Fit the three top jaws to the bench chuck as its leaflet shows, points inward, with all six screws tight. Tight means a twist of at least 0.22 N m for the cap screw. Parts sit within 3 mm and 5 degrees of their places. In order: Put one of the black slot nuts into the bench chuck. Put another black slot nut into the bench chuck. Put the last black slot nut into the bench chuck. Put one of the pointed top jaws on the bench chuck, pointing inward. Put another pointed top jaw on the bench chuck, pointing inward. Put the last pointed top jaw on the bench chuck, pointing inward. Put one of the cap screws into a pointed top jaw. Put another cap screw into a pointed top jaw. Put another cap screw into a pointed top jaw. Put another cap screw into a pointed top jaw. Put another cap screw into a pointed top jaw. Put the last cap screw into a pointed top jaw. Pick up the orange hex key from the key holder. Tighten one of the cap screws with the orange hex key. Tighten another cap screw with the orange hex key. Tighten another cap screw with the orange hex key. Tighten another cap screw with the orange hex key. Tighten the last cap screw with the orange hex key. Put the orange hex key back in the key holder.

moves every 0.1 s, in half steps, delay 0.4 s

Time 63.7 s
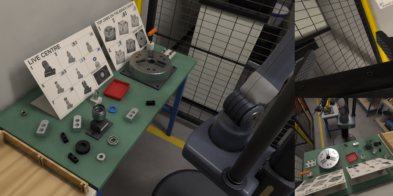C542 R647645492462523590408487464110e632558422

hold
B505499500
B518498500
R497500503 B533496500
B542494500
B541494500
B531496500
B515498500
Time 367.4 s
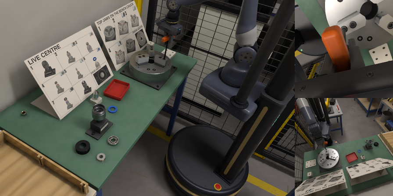C542 R544662540500600500418500558020e611557519

R502498501500434500500
R502498501500478500500
hold
hold
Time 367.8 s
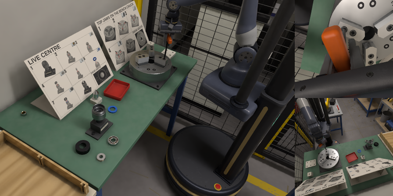C542 R544662540500600501403500474020e611557519

R502500501499502502500
R500504500499506502500
R502506501500508500500
R503508499500516500500
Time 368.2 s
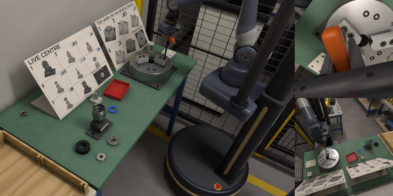C542 R544662540500600501415500447020e611557519

R502506501500556500500
R502502501500596500500
R502500501500612500500
R504500501500616500500
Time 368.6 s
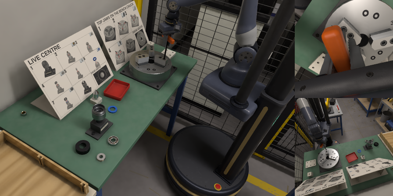C542 R544663540499600501414500450020e611557519

R504500501500614500500
R502500501500614500500
R503500499500616500500
R503500499500616500500
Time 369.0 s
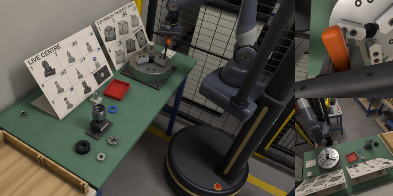C542 R544664540500600501400500509020e610557519

R503500499500614500500
R502500501500614500500
R502500501500618500500
R502500501499616502500
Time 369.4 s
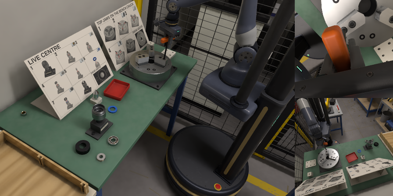C542 R544664540500600500444500583020e610558520

R502500501499614502500
R500500500500614500500
R500500500500618500500
R500500500500616500500
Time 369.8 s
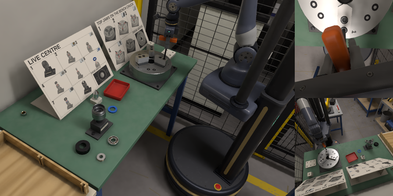C542 R544664540500600500529500596020e610558520

R500500500499616502500
R500500500499614502500
R500500500500616500500
R499500502500618500500
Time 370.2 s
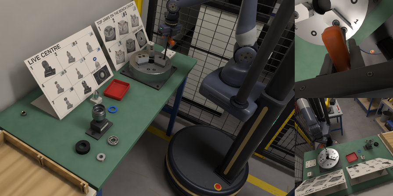C542 R544664539500600500592500539020e610557519

R501500503499614502500
R501500503499616502500
R501500503500618500500
R501500503500608500500
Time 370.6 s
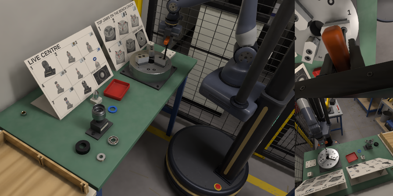C542 R544664539499600500588501453020e610557519

R502500501502568501500
hold
hold
hold
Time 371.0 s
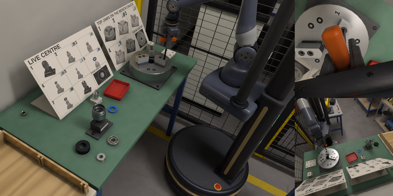C542 R544664540499600500520500402020e610558520

R502492501500486500500
R502486501500464500500
R502486501500430500500
R503494499500402500500
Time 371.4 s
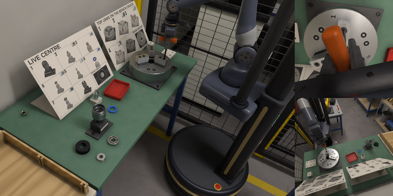C542 R544664540499600501491501400020e610557519

R503498499500390500500
R503500499500388500500
R502500501498386499500
R502498501498388499500
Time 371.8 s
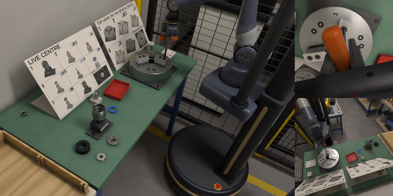C542 R544662540499600501520501402020e611557519

R504498501500386500500
R504498499502384501500
R504498499500386500500
R504498501500386500500
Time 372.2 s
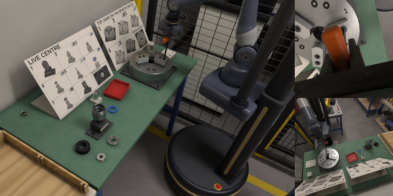C542 R544662539499600500587501451020e611557519

R501500503500386500500
R502500501500384500500
R502498501500384500500
R504498501500386500500
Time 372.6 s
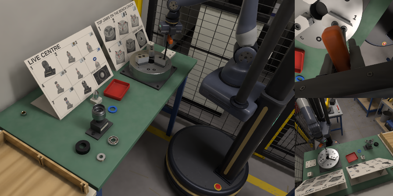C542 R544662539499600500594501535020e611557519

R503498503500386500500
R501498503500388500500
R502498501502386501500
R502500501502384501500
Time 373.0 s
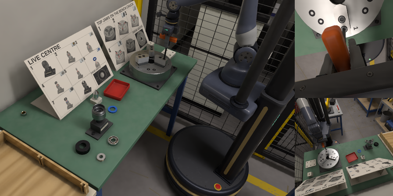C542 R544662539500600500534500594020e611557519

R501498503500388500500
R499498502500386500500
R500498500500386500500
R502498501500386500500
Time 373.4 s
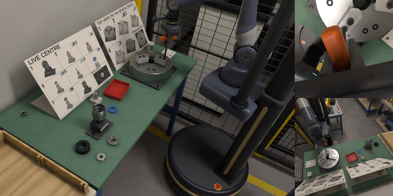C542 R544662540500600501449500586020e611557519

R502498501500386500500
R500500500500394500500
R500500500500436500500
R502498501499478502500
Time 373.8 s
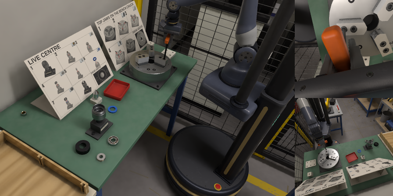C542 R544662540500600501401500517020e611557519

R504498501499496502500
hold
hold
R500500500500502500500
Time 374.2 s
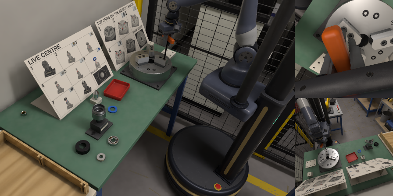C542 R544662540500600501415500448020e611557519

R499502502500506500500
R501506503500508500500
R502508501500516500500
R502506501500554500500
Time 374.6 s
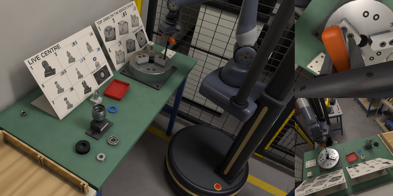C542 R544662540499600501416500446020e611557519

R502502501500592500500
R502500501500608500500
R502500501500610500500
R502500501500612500500
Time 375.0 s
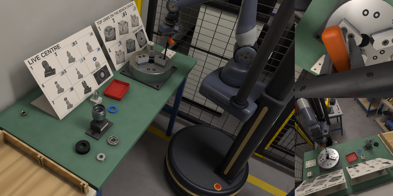C542 R544664540499600501410500457020e610557519

R502500501500610500500
R503500499500610500500
R503500499499612502500
R503500499499610502500
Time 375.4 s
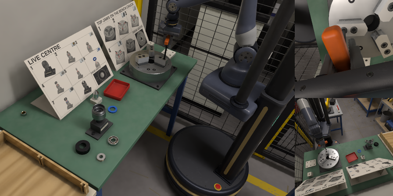C542 R544664540500600501407500537020e610558520

R502500501499612502500
R500500500500610500500
R500500500500610500500
R500500500499612502500
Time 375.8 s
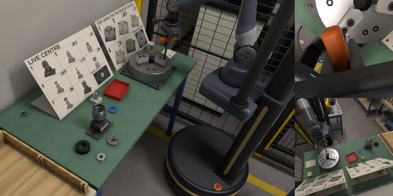C542 R544664540500600500467500594020e610558520

R500500500499610502500
R500500500499612502500
R500500500499610502500
R500500500499612502500
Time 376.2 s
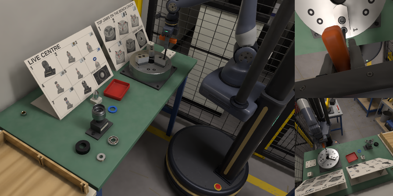C542 R544664539500600500549500587020e610558520

R500498500500610500500
R500498500500610500500
R499498502499610502500
R499498502499612502500
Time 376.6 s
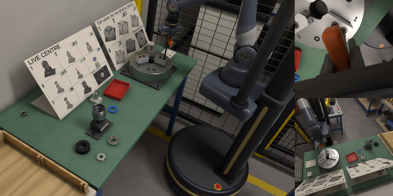C542 R544664539499600500598501521020e610558520

R499498502499608502500
R499498502501594503500
R502498501501572503500
R502498501500542500500
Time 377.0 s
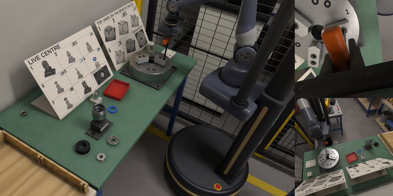C542 R544664539499600500581501441020e610558520

hold
R502498501500506500500
hold
hold
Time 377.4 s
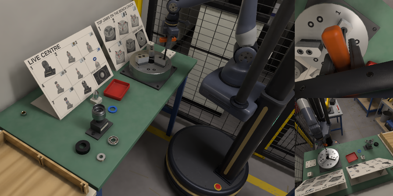C542 R544664540498600501532501405020e610557519

R502490501500488500500
R502480501500474500500
R501464504500474500500
R500456513500476500500
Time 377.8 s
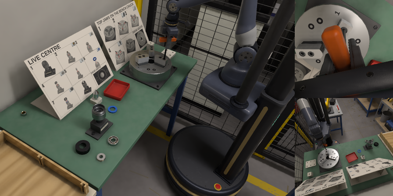C542 R543664540499600501529501404020e610558519

R496456532500452500500
R492460552502424501500
R488476563502410501500
R487488565500404500500
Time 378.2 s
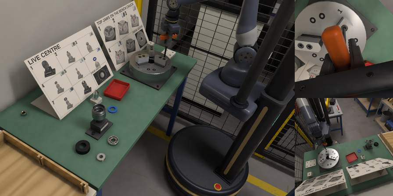C542 R543659540499600500544501410020e612557519

R488496568501400498500
R488500568502402501500
R488506568502400501500
R489508566502402501500
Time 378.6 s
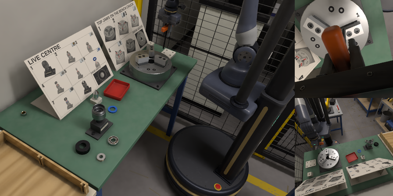C542 R541652552498600500586502449020e612557521

R488512568502400501500
R488514568502400501500
R487516567503402499500
R487518567503402499500
